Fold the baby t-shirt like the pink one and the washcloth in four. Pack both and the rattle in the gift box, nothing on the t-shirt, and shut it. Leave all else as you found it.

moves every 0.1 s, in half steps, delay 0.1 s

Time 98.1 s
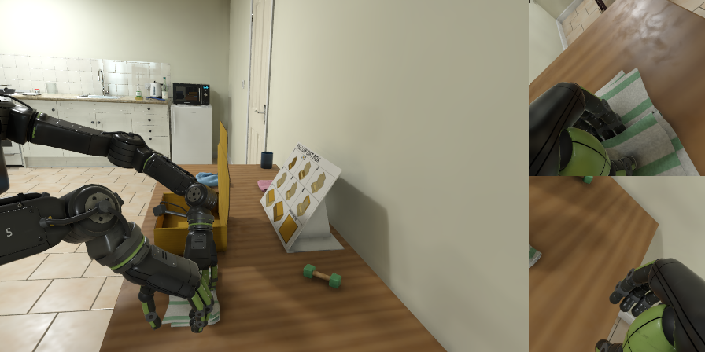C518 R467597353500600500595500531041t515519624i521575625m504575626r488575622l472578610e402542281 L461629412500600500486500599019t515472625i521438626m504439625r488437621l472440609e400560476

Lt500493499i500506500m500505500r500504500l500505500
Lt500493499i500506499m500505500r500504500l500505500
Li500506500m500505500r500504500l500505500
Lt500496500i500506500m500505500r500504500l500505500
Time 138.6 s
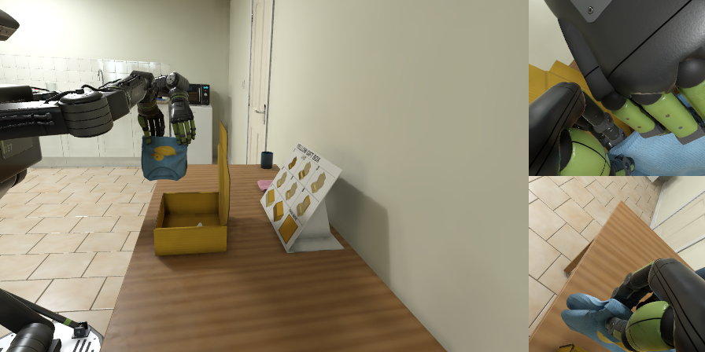C518 R400562522506600500480501598006t514546623i521565625m504569625r487564622l473565609e401528424 L427563527514599503480500598005t514473625i521454624m504453626r488453622l472451610e352528580

hold
hold
hold
hold
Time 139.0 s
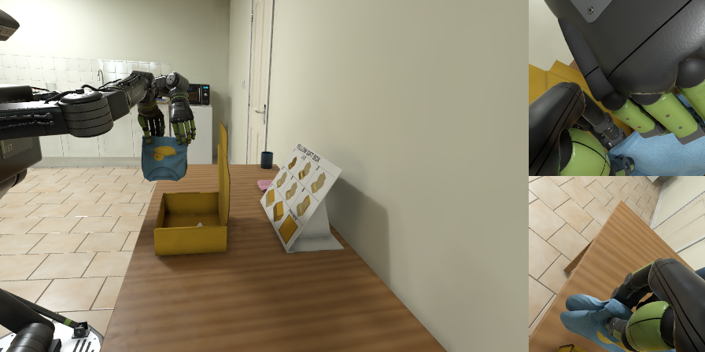C518 R400562522505600500480501598006t514546623i521565625m504569625r487564622l473565609e401528425 L427563527514599503480500598005t514473625i521454624m504453626r488453622l472451610e352528580

hold
hold
hold
R518500468 L518500466
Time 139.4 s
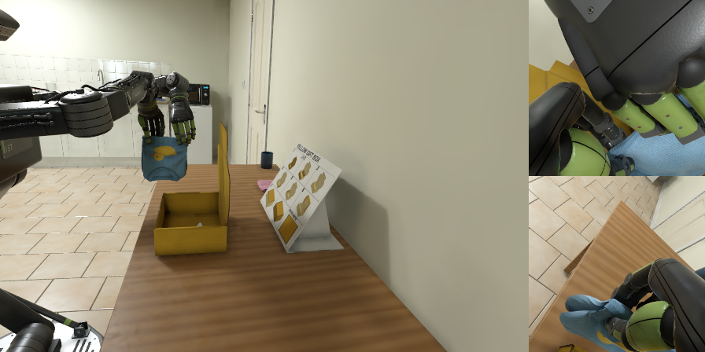C518 R400562522505600500480501598006t514546623i521565625m504569625r487564622l473565609e401528425 L427563527514599503480500598005t514473625i521454624m504453626r488453622l472451610e352528580

R539502438 L538502432
R554504414 L552504409
R557506404 L553504405e560492430
R556506406e500514427 L552504407
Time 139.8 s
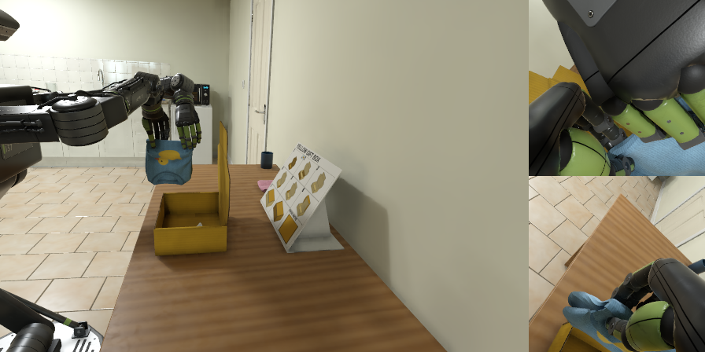C518 R409563509506600501480500598006t514546623i521565625m504569625r487564622l473565609e403531415 L436564514513599503480500598005t514473625i521454624m504453626r488453622l472451610e360528572

R553504409e497512432 L550502413501498498500
R553506409500498500500e494514436 L553506411
R555514405e490520435 L555510410
R555514405 L552512407
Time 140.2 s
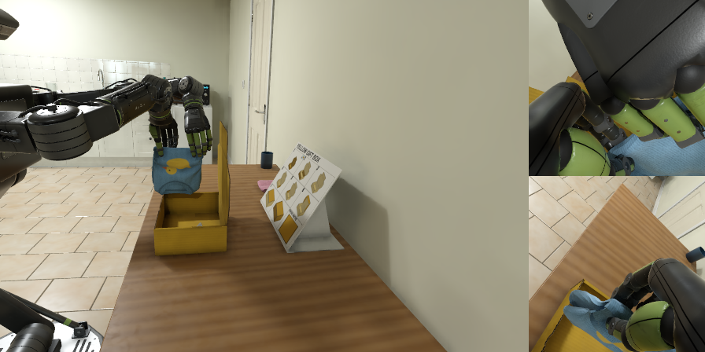C518 R421565489505600501479500598006t514546623i521565625m504569625r487563622l473565609e402534399 L448566494513599503479500598005t514473625i521454624m504453626r488453622l472451610e372526554

R552514409 L548516408
R545534417 L540536420
R537552431 L530548438499498498500
R524572453 L516568459
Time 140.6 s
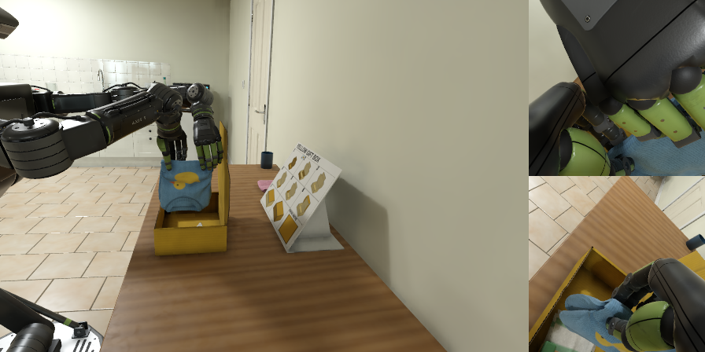C518 R432571470505600501479500598006t514546623i521565625m504569625r487563622l473565609e399539387 L458572476513599503479500598005t514473625i521454624m504453626r488453622l472451610e380529529

R514584473e489538480 L507580475
R506588485e491536487 L502586486
R502584494 L497586497
R494568519 L491570522
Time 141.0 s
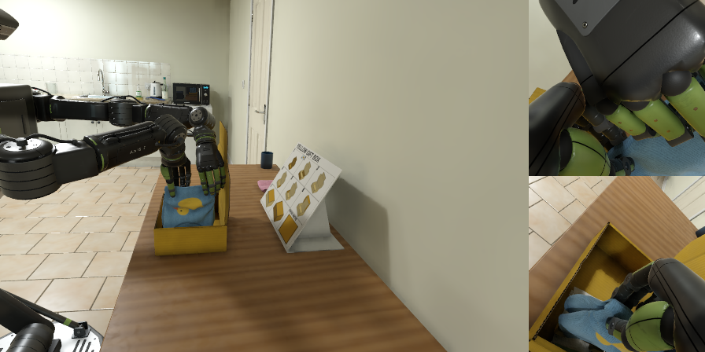C518 R436589464505600501479500598006t514546623i521565625m504569625r487563622l473565609e397547382 L460589470514599503478500598005t514473625i521454624m504453626r488453622l472451610e381538519

R488550549 L486552554
R483530574 L480532575
R479520586 L478522583500500500500e487510580
R477522585502500499500e514510560 L479522579e490506564
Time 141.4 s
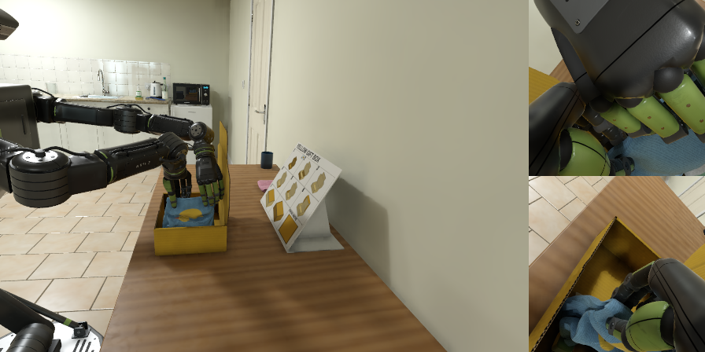C518 R434600475505600501479500598006t514546623i521565625m504569625r487563622l473565609e398553388 L458600482514599503478500598005t514473625i521454624m504453626r488453622l472451610e380546530

R479532579e510514559 L481528572502500501500
R481536572504500499500e507520556 L482534561504500501500
R480540563504500501500 L483540558506500502500
R483540551506500502500 L485540552
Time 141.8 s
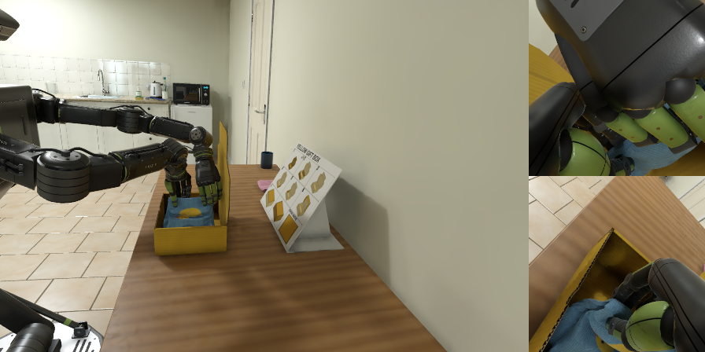C518 R430607492505600503479498598006t514546623i521565625m504569625r487563622l473565609e400556400 L455607497514599505478498598005t514473625i521454624m504453626r488453622l472451610e377548544

R484542541 L486540542504500501500
R487544532504500499500 L489544532504500501500
R493542525504500499500 L493546525504500501500
R492542519504500499500 L495544524504500501500
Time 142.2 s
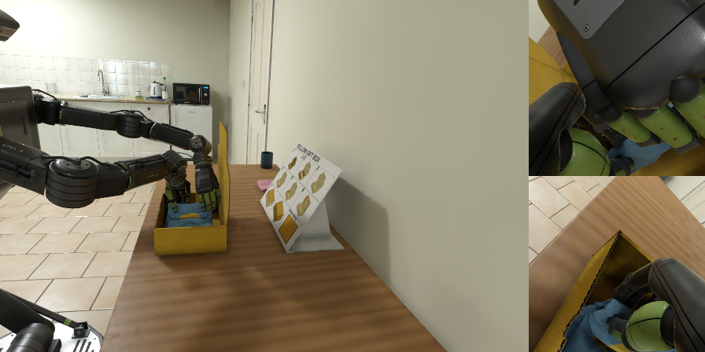C518 R427617500504600506479495598006t514546623i521565625m504569625r487563622l473565609e399562408 L452617505513599508478495597005t514473625i521454624m504453626r488453622l472451610e374553548

R493536517 L496534520504500501500
R493522508502500501500 L497520512
R495506503
L496498499
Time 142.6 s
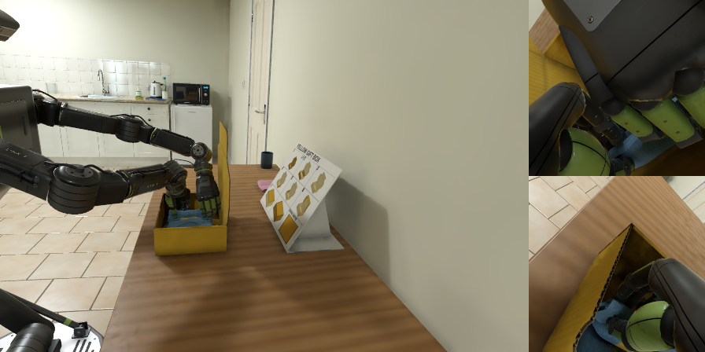C518 R426623504504600507479494597006t514546623i521565625m504569625r487563622l473565609e398567411 L452624509512599509478493597005t514473625i521454624m504453626r488453622l472451610e374557547

hold
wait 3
R498500499
hold
hold
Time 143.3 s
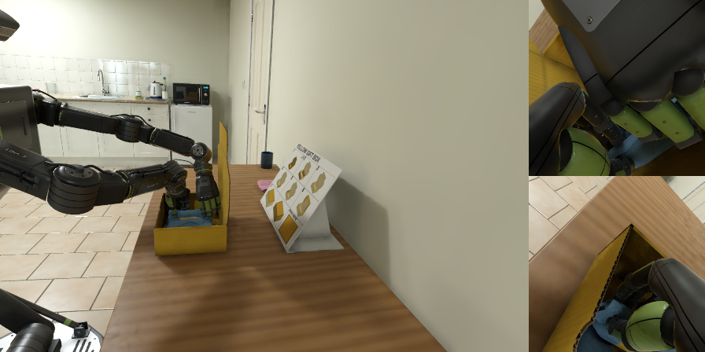C518 R426623504504600508479493597006t514546623i521565625m504569625r487563622l473565609e398567411 L452623509512599510478493597005t514473625i521454624m504453626r488453622l472451610e374557547

R498498499
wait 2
R500498500t502507497i499494498 Lt502486496i500504498m500502498r499498500l500498500
Rt501495500i499498499m500499499r500503500l500503500 Lt502493498i500493501m500492500r500493500l499492501
R499498502t501483501i500503500m500501500r500506500l500507500 Lt501500499i500482502m500482500r499483501l499481501
R498494499t501479501i500505500r500507500l500507500 L496494499t501503500i500478502m500479500r500482500l500480500
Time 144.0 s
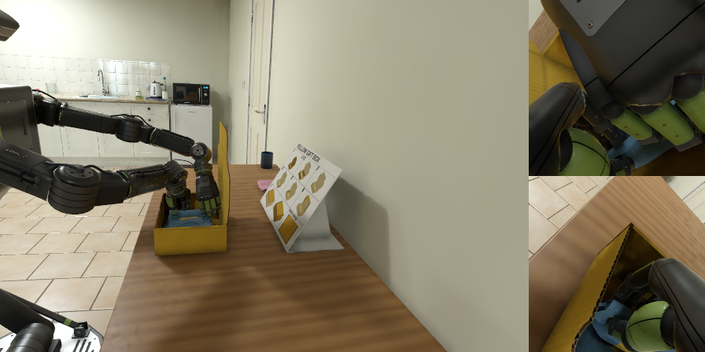C518 R426623504504600508479493597007t514544623i521565625m504569625r487564622l473565609e397567412 L452623509512599510478493597006t514473625i521454624m504451625r487451622l472449610e374557547

R494470498t501480501i500506501 L494468498t501505501i499480500m501483500l501485499e502478509
R492440498t501485500i500503500 L492438500i500483497m500491500r501492499l502494499
R487412494500504500500t500494500e514452479 L486412504500498500500t500502500i500493498m500497500r500494500l501496499
R484400489500508500500t500501500e515446471 L480406513498494501500i500499500r500496500
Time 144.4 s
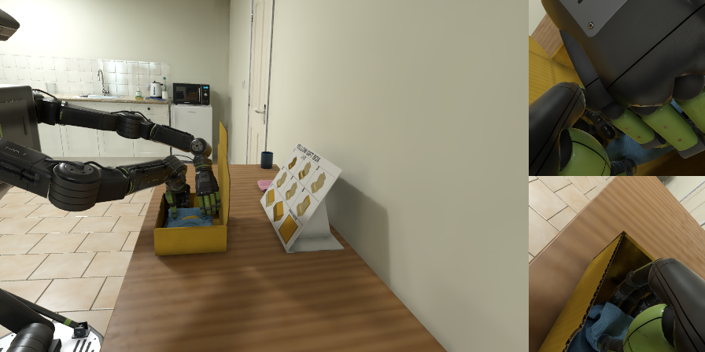C518 R426617504504600508479493597033t515522624i521570626m504570625r487571622l473572609e398564410 L451617509512599510478493597032t515476625i521430626m504430625r487434622l472430610e373553550

R486402483502516501500e512448466 L476412539494484507500i500503501m500501500
R490412478501526504500e507452462 L471426564491474510500
R495418474501532504500 L466434580488468511500
R496422472499532504500 L461442584488466513500
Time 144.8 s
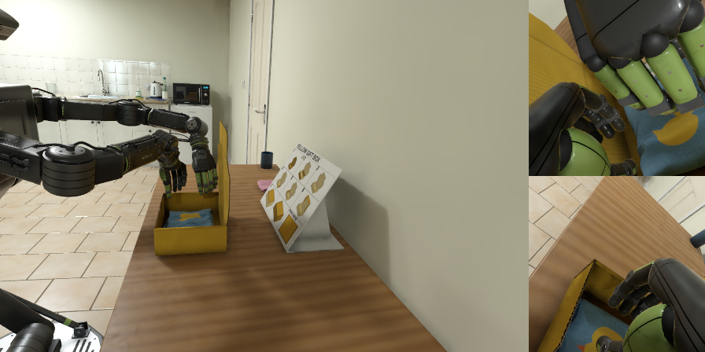C518 R423597501504600508491493599032t515523624i521570625m504570625r487571622l473572609e401553402 L447599517508599507467496594032t515476624i521429625m504430625r487430622l473427609e368543563

R496424472499532504500 L461444584488466513500
R498422472501534504500 L464442581488464513500
R505420474501538502500e500478485 L469438578485460514500e451474546
R517418478504542501500e497446480 L474438576482458513500e453474539
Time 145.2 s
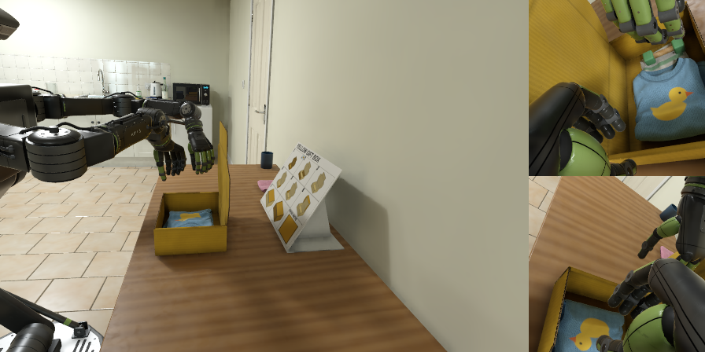C518 R423581495503600507515493599032t515523624i521570625m504570625r487571622l473572609e401543394 L438587535498600498444500583032t515477624i521430625m504430625r487430622l473427609e356538577

R528422483504544499500 L483442566478456512500
R535424487506542495500 L489448553476454512500
R535432494507540496500 L493456546476454512500
R539430495508540494500 L493458540476454512500
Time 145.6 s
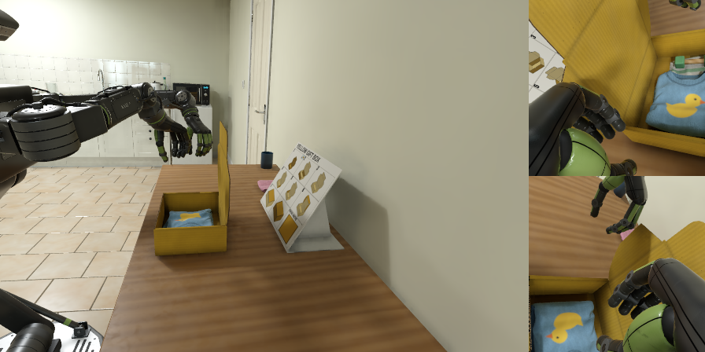C518 R429565492506599509545489589032t515523624i521570625m504570625r487571622l473572609e400533392 L434575548492598481420505560032t515477624i521430625m504430625r487430622l473427609e347534584

R541430495506542493500 L495458540476454512500
R542430498506542493500 L495458540476454510500
R542428498508540494500 L494458542474454509500e468486516
R542430498508540494500e495456530 L495460540474454509500
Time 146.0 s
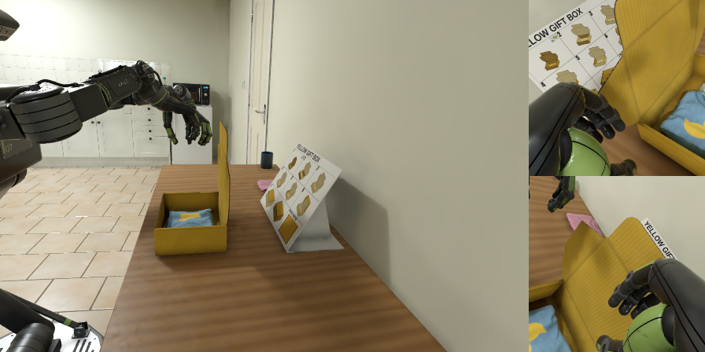C518 R438550491513599511569483570032t515523624i521570625m504570625r487571622l473572609e400525395 L434566557494592460404506528032t515477624i521430625m504430625r487430622l473427609e339533589

R548438501506542493500e497456541 L504464530476454510500
R556450508506542493500e499464554 L517470513477454508500
R573472515504540493500e501478567 L539482488479452502500
R584488520502540494500 L555490470480452498500
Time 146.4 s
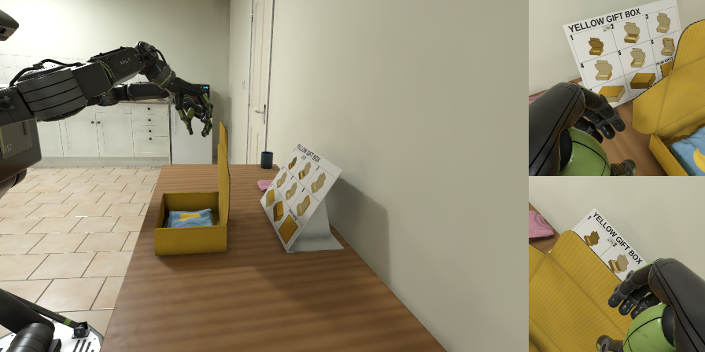C518 R449537492521597511586477545032t515523624i521570625m504570625r487571622l473572609e399516403 L435559563505582444400502493032t515477624i521430625m504430625r487430622l473427609e333529591

R577496520502534494500 L553494459484460497500
R560502517502526494500 L542500462488470499500
R533500508501514496500 L524498476494482498500
R508500500
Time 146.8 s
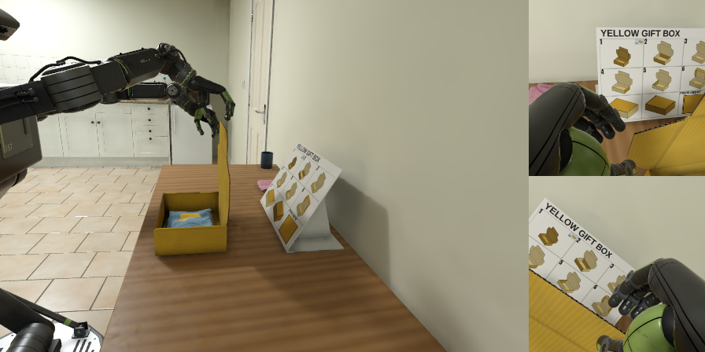C518 R466536497526596506594474522032t515523624i521570625m504570625r487571622l473572609e399514419 L447558556523575438406500465032t515477624i521430625m504430625r487430622l473427609e337527589

hold
hold
hold
hold
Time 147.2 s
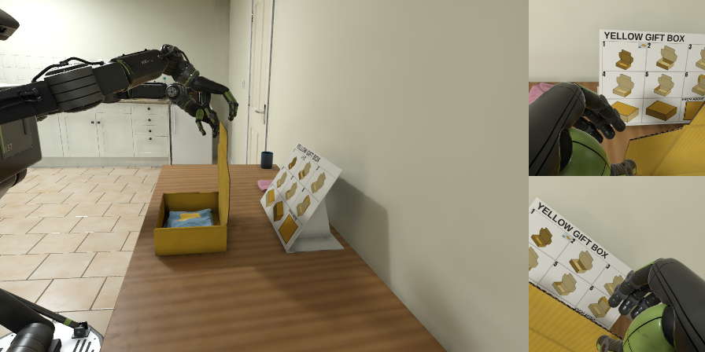C518 R467536497527596506594473520032t515523624i521570625m504570625r487571622l473572609e399515420 L448558555526575438408500462032t515477624i521430625m504430625r487430622l473427609e337526589

hold
R499498498
hold
hold
R498522499t500494500i500506500m500507500r500507500l500507500
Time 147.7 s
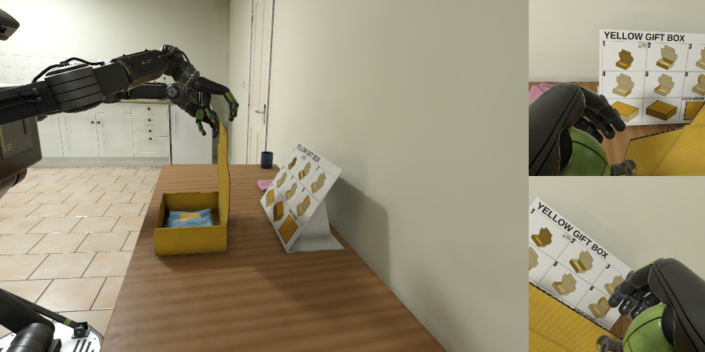C518 R468536497527596506594473521032t515523624i521570625m504570625r487571622l473572609e399515421 L448558555525575438408500462032t515477624i521430625m504430625r487430622l473427609e337526589

R498542501t500493500i500507500m500508500l500508500
R501548502500502500500
R503538503
R501522502
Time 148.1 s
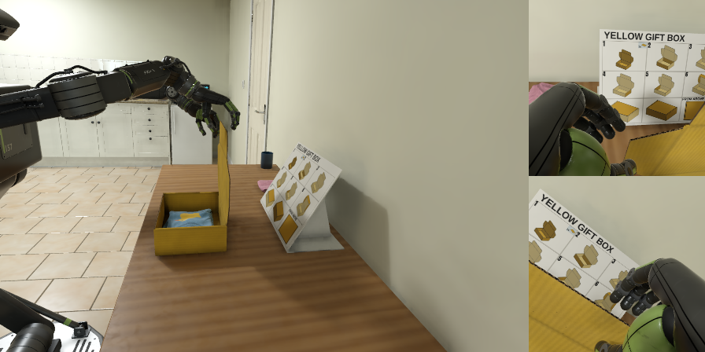C518 R468545498526596505594473520045t515517624i521577625m504577625r487577622l473579609e400519420 L448558556525575438408500462032t515477624i521430625m504430625r487430622l473427609e337526589

R499506498
hold
hold
hold
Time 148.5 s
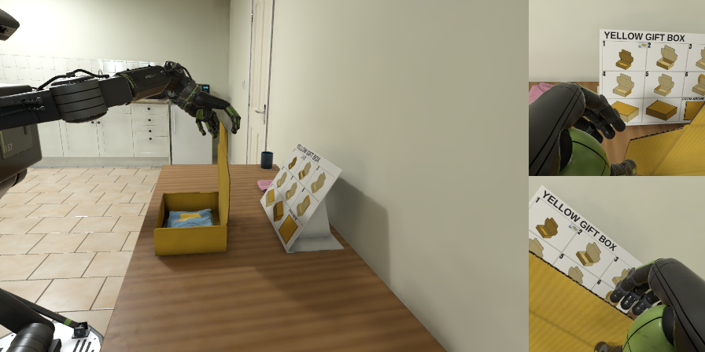C518 R468547498527596505594473520046t515516624i521577625m504577625r487578622l473580609e400520420 L448558555525575438408500462032t515477624i521430625m504430625r487430622l473427609e337526589

hold
R497496497
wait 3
Rt500506500i500496500m500495500r500494500l500496500
R499496498
Ri500496500r500494500l500496500
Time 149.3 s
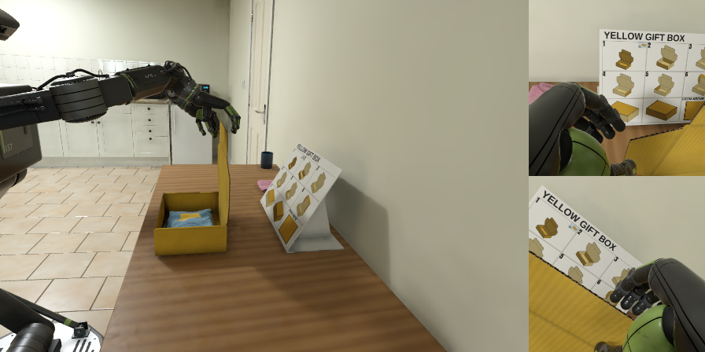C518 R468546498527596505594473520045t515517624i521577625m504577625r487577622l473579609e400520420 L448558556525575438408500462032t515477624i521430625m504430625r487430622l473427609e337526589

Rt500504500i500496500m500495500r500494500l500496500
Rt500503500i500496500m500495500r500494500l500496500
Rt500503500i500496500r500494500l500496500
Rt500503500i500496500m500495500r500494500l500495500
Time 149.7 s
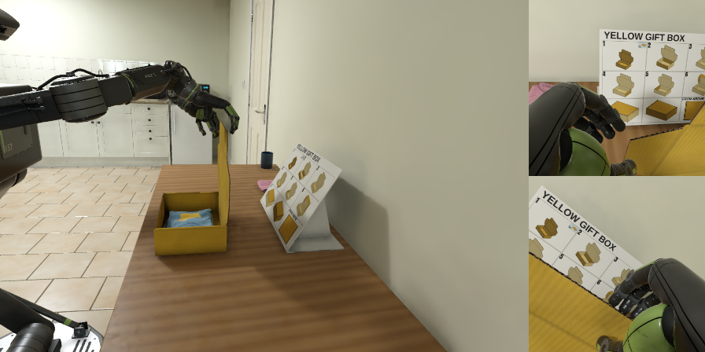C518 R468546498527596505594473520032t515523624i521571625m504570625r487568622l473573609e400520420 L448558556525575438408500462032t515477624i521430625m504430625r487430622l473427609e337526589

Rt500503500i500496500m500495500r500494500l500495500
Rt500504500i500496500r500494500l500495500
Rt500504500i500496500m500495500r500494499l500495500
Rt500504500i500496500m500495500r500494499l500495500
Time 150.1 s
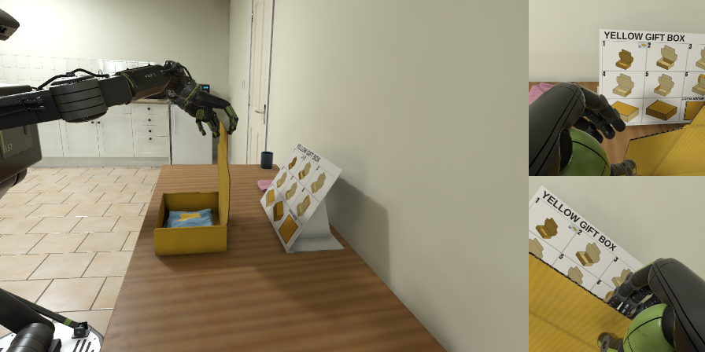C518 R468546498527596505594473520024t515527624i521566625m504564625r487561622l473568609e400520420 L448558556525575438408500462032t515477624i521430625m504430625r487430622l473427609e337526589

Rt499504500i500496500m500495500r500494500l500495500
Rt499504500i500496500m500495500r500495500l500495500
Rt500504500i500496500m500495500r500495500l500495500
Rt500504500i500496500m500495500l500495500
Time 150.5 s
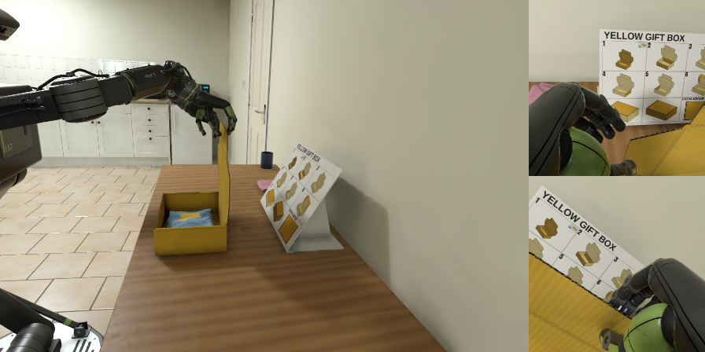C518 R468546498527596505594473520014t515531624i521562625m504559625r487554622l472562609e400520420 L448558556525575438408500462032t515477624i521430625m504430625r487430622l473427609e337526589

Rt500504500i500496500m500495500l500494500
Rt500505500i500495500m500495500l500494500
Rt500499500i500495500
Rt500499500i500495500l500499500
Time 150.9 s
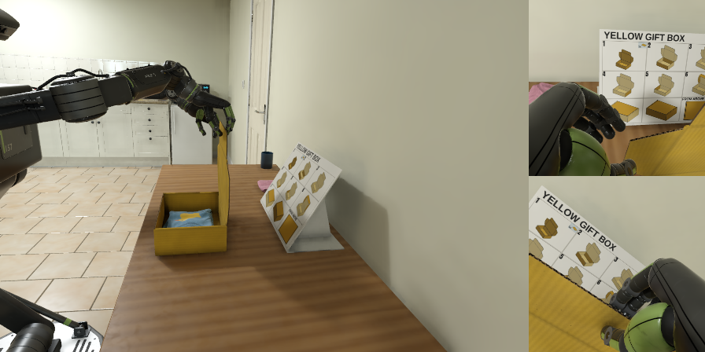C518 R468546498527596505594473520005t515535625i521557625m504553625r487552622l472555610e400520420 L448558556525575438408500462032t515477624i521430625m504430625r487430622l473427609e337526589

Rt500503499i500497500l501498499
Rt501510498i500498499m500499499
Rt501515496i500497498m500497499r501498499
R497498497501500496500t502517494i499496497m501496498e498494499
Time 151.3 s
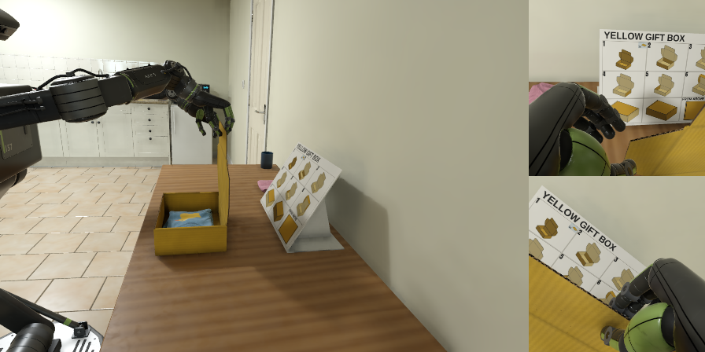C518 R468546498527596505594473520002t515535625i521552625m504551625r487551622l472553609e400520420 L448558556525575438408500462032t515477624i521430625m504430625r487430622l473427609e337526589

R495498496504500487500t501515495
R489500495505500474500t501515495i500496498m501495497
R483502493508502467500
R478504491509502463500i500495498
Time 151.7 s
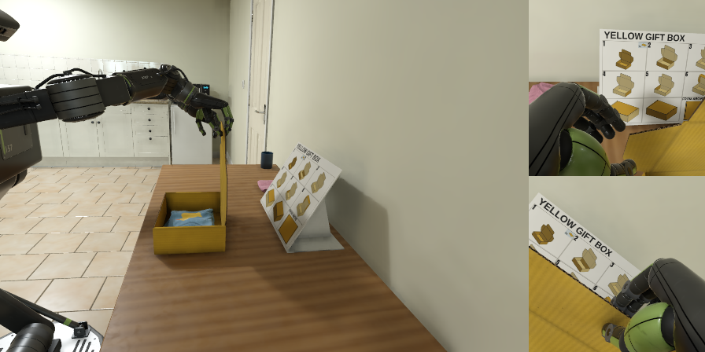C518 R468546498535593507591464520000t515537624i520552624m505551625r488551622l472554609e401520417 L448558556525575438408500462032t515477624i521430625m504430625r487430622l473427609e337526589

R471508492509500463500m500495498
R467512491509500463500
R467518491509502463500e504524485
R469526491508502465500e504528493
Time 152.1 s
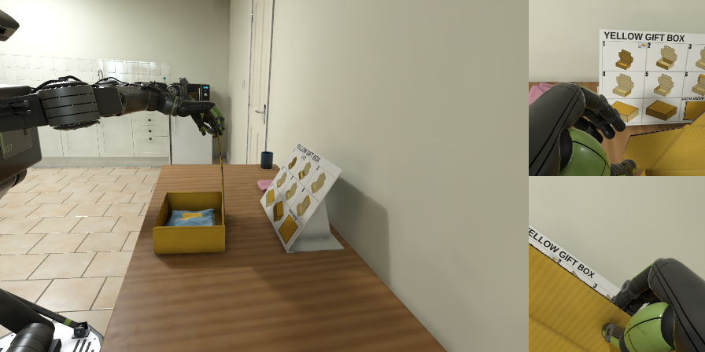C518 R463547497559579513578439517000t515537624i521552624m504551625r488552622l472555610e401524410 L448558555525575438408500462032t515477624i521430625m504430625r487430622l473427609e337526589

R471534492508502465500e505536497
R474542490508502465500
R479548492508502465500
R488554492508502467500
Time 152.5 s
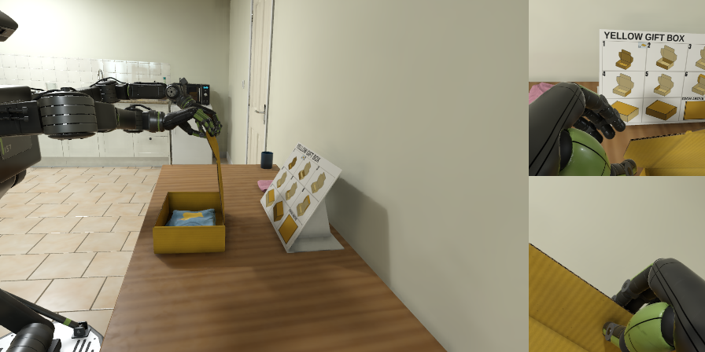C518 R456549496579559517558419513000t515539624i521554625m504552626r488553622l472556610e402529408 L448558555526574438408500462032t515477624i521430625m504430625r487430622l473427609e338527589

R492558493507502469500e505552518
R493556494507502469500t501511496r500497499l500498500e502550523 Le500496500
R495548494508502471500e500548523
R495544494508502473500e498548522
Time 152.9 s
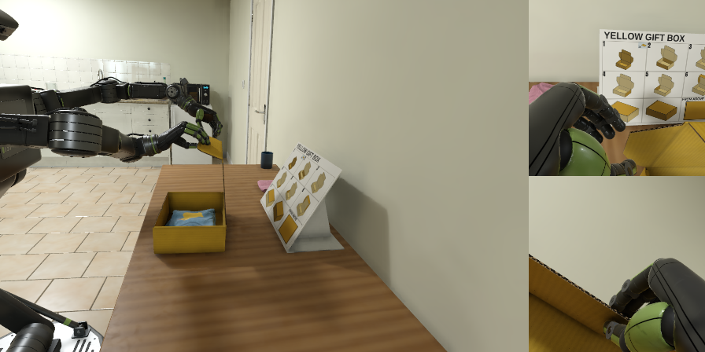C518 R454557496591536520536407508000t515540623i521554625m504553627r487553622l473553609e403539411 L448558556525574438408500462032t515477624i521430625m504430625r487430622l473427609e338526589

R500536494505502476500t501513495i500494498l500499500e496544520
R502530494503502482500e496542515
R504522495503502490500
hold
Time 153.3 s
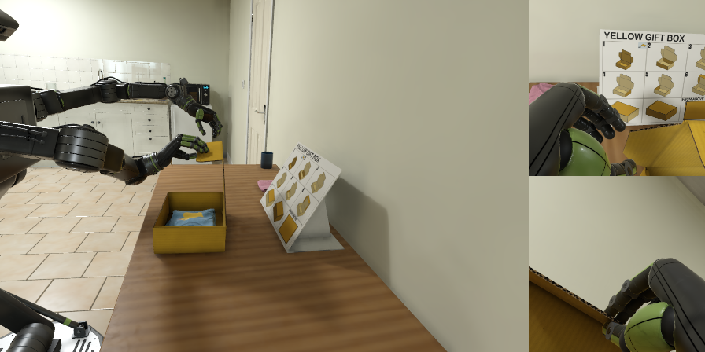C518 R453563496596518521518402504000t515539624i521554625m504554627r487553622l472552609e402547414 L448558556525575438408500462032t515477624i521430625m504430625r487430622l473427609e338526589

hold
hold
R479496492497502510500t501507498i499497499m500496498r500498499 Lt500512500i500488500m500487500r500488500l500488500
R458482486496500520500t500499500i500499500m500499500r500499500 Lt500513500i500487500
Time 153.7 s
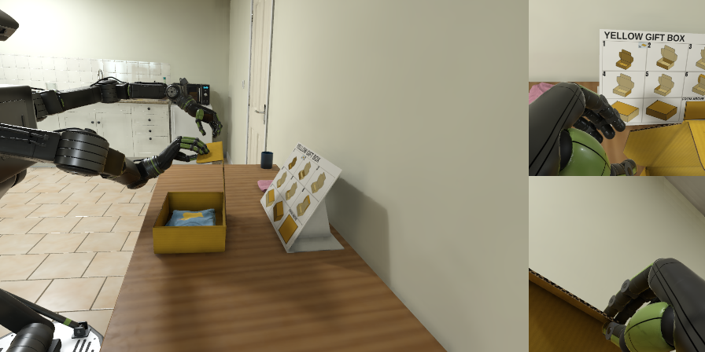C518 R453563496597516521516401503000t515539624i521553625m504554627r487553622l473552609e402549415 L448558556525575438408500462032t515477624i521430625m504430625r487430622l473427609e338526589

R445466467496496528500t500498500i500502500m500502500r500502500l500502500e503462453 Lr500489500
R444460448496494534500t500496500i501505500m500505500r500504500l500505500e500454427 Li500496500
R463468427498486541500t500490500i500511500m500512499r499517501l500515500e491454395 Ll500499500
R488480411502480544500t500478500i501525500m500522499r500525499l499522500e474458367 Le504502499
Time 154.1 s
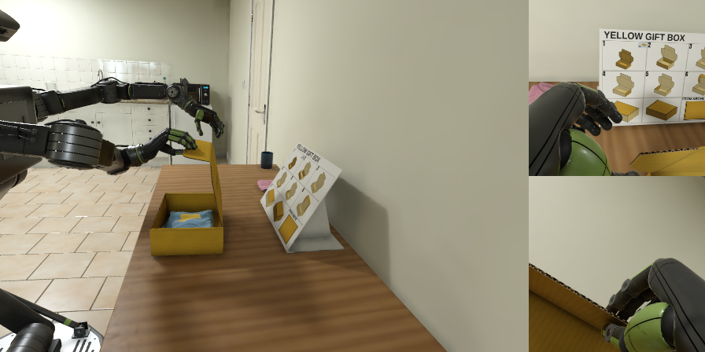C518 R443558490591534523533406507004t515537624i522556625m504556627r487555622l473554609e403542405 L448558556525575438408500462057t515489624i521417625m504418625r487417622l473415609e338526589

R508490402507482546500t500476500i500523500m500523499r502525498l499524501e457464354
R518492403511484547500i499524499r502512499l500515500e443468360 L499496498
R525496405516488546500i499508500m500509499r501507500l501510499e434476377
R534496406518492545500i499502500m500504499l501506499e429480392
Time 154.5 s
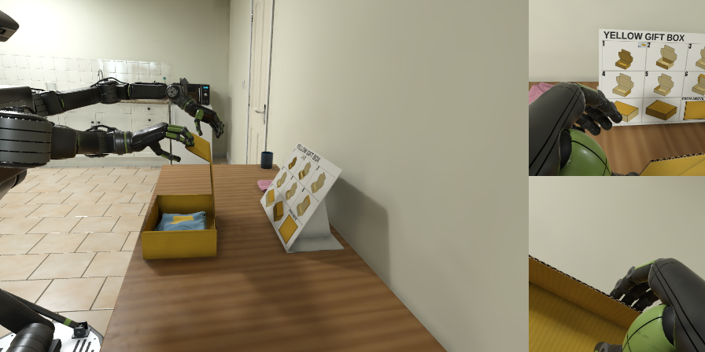C518 R442557471571561536562422509053t515514624i522582625m504581626r488581621l472580610e394534375 L448558555525575438408500462058t515490624i521417625m504417625r487417622l473415609e338527589

R540504405520496547500i500497500m500501499e431488409
R544502407522498546500i500498500e436486427
R546506407522498546500e445484446
R548506412522498546500m500499500e455478462
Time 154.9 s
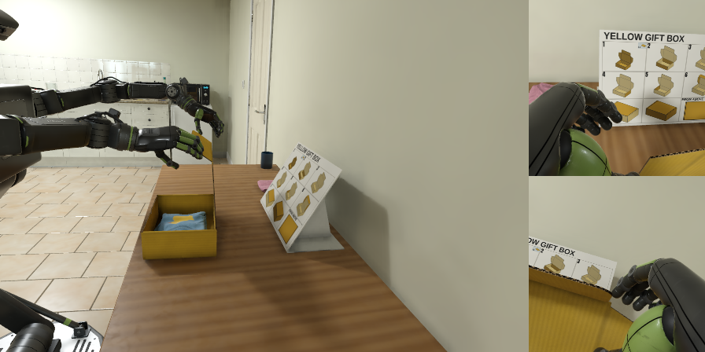C518 R450558451546574548584446502059t515510624i521584625m504584625r488584622l473586609e380530356 L448557555525575438408500462058t515490624i521417625m504417625r487417622l473415609e337526589

R544500427520498539500e472470481
R540500443518498532500e488470497
R544500457516500532500e506482508 L499498502498500499500
R565502484516500532500e540500535 L507506506496496499500
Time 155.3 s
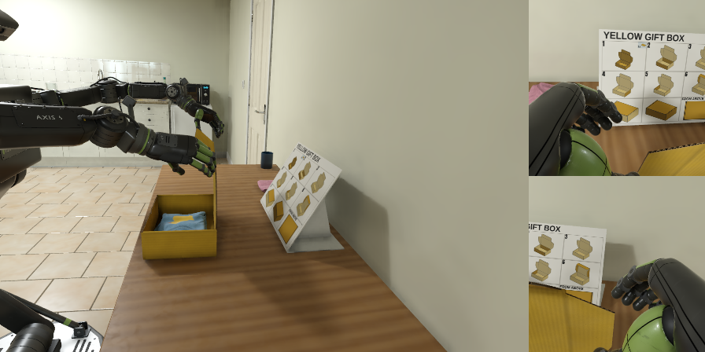C518 R459559436523577560596473498058t515510624i521583625m504583625r488584622l473586609e373525351 L448558555525575438408500462058t515490624i521417625m504417625r487417622l473415609e338526589

R585504514518500532500e568510561 L516510511495492496500
R578504531515498527500 L521514514495492496500
R558500531511498520500 L519512514494492498500
R526498518 L508506509
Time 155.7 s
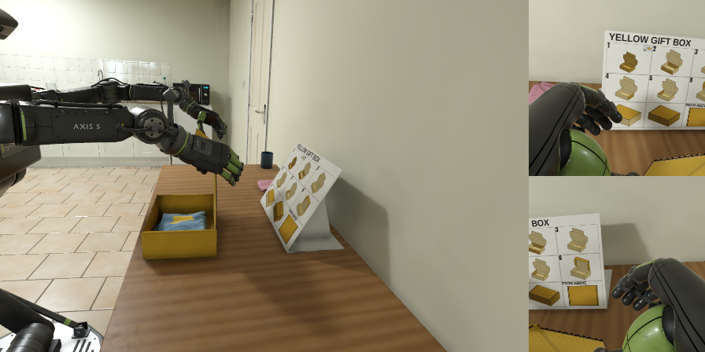C518 R475560437505572569600496497058t515510624i521583625m504583625r488584622l473586609e384526361 L452560557529572437409500458058t515490624i521417625m504417625r487417622l473415609e339527588

L498496501499498498500
hold
R496496499
R496500499500502500500 L499500496
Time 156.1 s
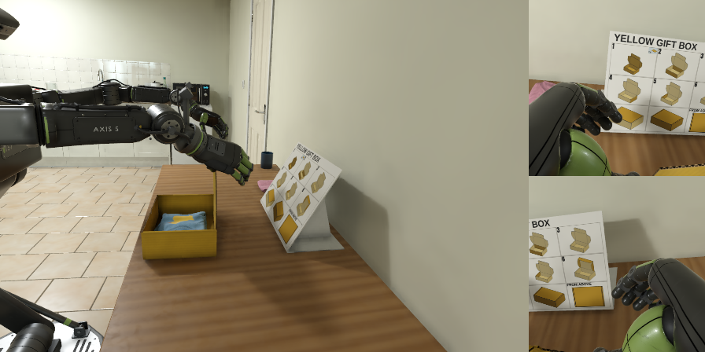C518 R478560439502571571600500497058t515510624i521583625m504583625r488584622l473586609e387527365 L453561558531571436410500456058t515490624i521417625m504417625r487417622l473415609e339528588

R482510497502506501500 L495508480498500499500
R466520494504510501500 L488516461496498499500
R457522492506512500500 L483520451494496498500
R456522493506512500500 L483520449495498496500
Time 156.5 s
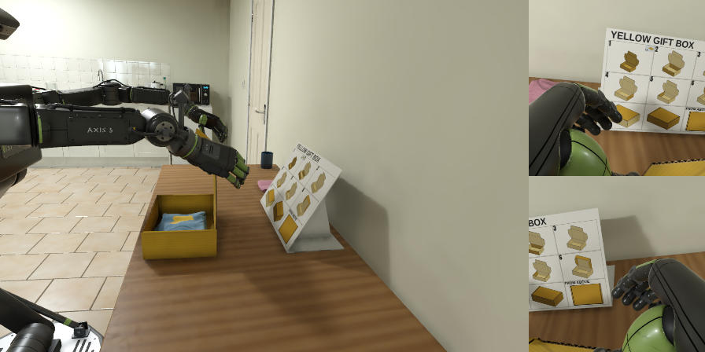C518 R475562439505570571600500493058t515510624i521583625m504583625r488584622l473586609e384526362 L452563554532570436410500455058t515490624i521417625m504417625r487417622l473415609e339528588

R465526505504510499500e487492488 L491524454497500497500
R478528517502506499500e499494502 L499528460496500499500
R489528524502504501500e509502511 L506528466
R496528528e516506517 L510524472
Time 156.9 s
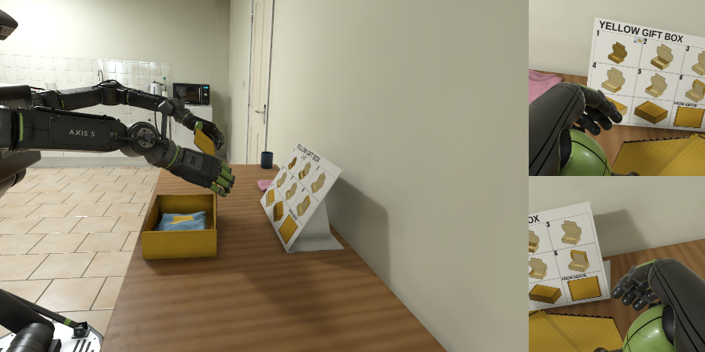C518 R468568439511567573599499486058t515510624i521583625m504583625r488584622l473586609e381525358 L451568544534567434411500455058t515490624i521417625m504417625r487417622l473415609e340529588

R500524529 L510522472
R501522525 L509520476
R499512516 L504512485
hold
